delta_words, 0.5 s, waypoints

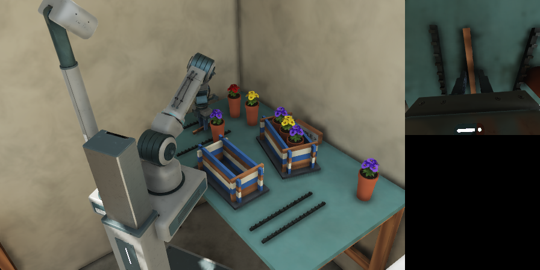R -93 1115 1619, -1 100 -1, 63 0 -78, 26. Base. Camera 1913, -5 59 81, 100 9 0

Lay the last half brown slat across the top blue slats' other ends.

R down 1 close 20
